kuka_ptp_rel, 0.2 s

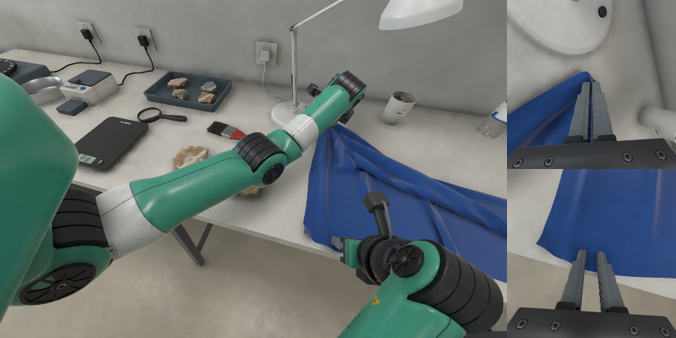R joints -36 63 66 -162 105 -31, 429 197 126, 13 46 -88, 97 -26 1, 16. L joints 26 74 41 161 80 103, 557 563 151, 34 53 -78, 63 49 61, 2. Torso joints 66. Base. Head 80 50. Camera 214 76 559, 11 63 -77, 98 -17 0

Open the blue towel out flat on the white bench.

R: PTP_REL {A1 0.00, A2 0.02, A3 -0.06, A4 0.00, A5 -0.04, A6 -0.01}
L: PTP_REL {A1 0.76, A2 0.76, A3 -3.78, A4 -0.20, A5 -3.26, A6 7.84}
L: GRIP(4.2)
